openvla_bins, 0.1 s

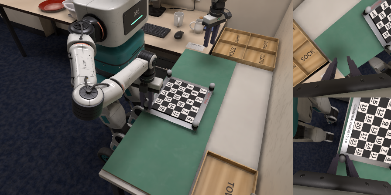R 0 35 978, 0 69 72, 93 27 -26, 26. L 352 -307 1183, 1 69 72, -83 40 -38, 40. Base. Camera 788, -1 -69 -72

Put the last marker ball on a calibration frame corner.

128 129 129 128 128 128 42 128 128 128 128 128 128 80 128 128 128
